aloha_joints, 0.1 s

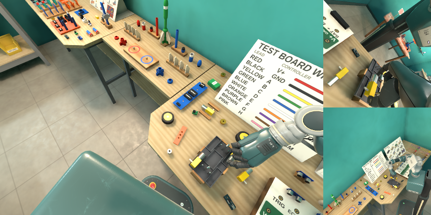R joints 39 57 -45 120 107 -97 -107, 332 -137 867, 11 27 -96, -93 36 0, 38, tips 15 10 125, 15 82 125, 6 45 63, -10 43 56, -22 42 51. Torso joints 648. Base. Head 28 58. Camera 112 28 1354, 46 25 -85, 48 -88 0
[0.679, 0.987, -0.782, 2.092, 1.875, -1.697, -1.873, 0.40, 0.015, 0.010, 0.125, 0.015, 0.082, 0.125, 0.006, 0.045, 0.063, -0.010, 0.043, 0.056, -0.022, 0.042, 0.051, 0.648, 0.000, 0.000, 0.000, 0.496, 1.017]

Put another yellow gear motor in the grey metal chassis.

[0.637, 0.983, -0.803, 2.071, 1.825, -1.674, -1.919, 0.24, 0.017, 0.033, 0.121, 0.017, 0.059, 0.122, 0.006, 0.045, 0.062, -0.010, 0.044, 0.055, -0.021, 0.041, 0.052, 0.648, 0.000, 0.000, 0.000, 0.496, 1.017]
